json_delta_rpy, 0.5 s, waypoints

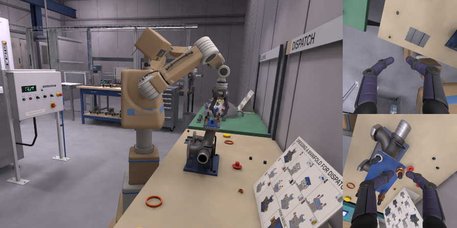R 411 -168 280, -1 0 -100, 99 12 -1, 26, tips 0 -22 146, 0 21 147. L 375 320 352, 0 0 -100, 0 -100 0, 26, tips 0 22 146, 0 -21 147. Base. Camera -31 -1230 523, 16 96 -22, 99 -15 4

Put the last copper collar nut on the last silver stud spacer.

{"right": {"position": {"x": 1.6, "y": -3.1, "z": 37.4}, "rotation": {"roll": 0.0, "pitch": 0.0, "yaw": 2.0}, "grip": 0.22, "thumb": {"thumb_x": 0.0, "thumb_y": -0.9, "thumb_z": 0.1}, "index": {"index_x": 0.0, "index_y": 1.0, "index_z": 0.0}}, "left": {"position": {"x": 0.0, "y": -0.1, "z": 0.1}, "thumb": {"thumb_x": 0.0, "thumb_y": -0.2, "thumb_z": 0.1}, "index": {"index_x": 0.0, "index_y": 0.3, "index_z": -0.1}}}
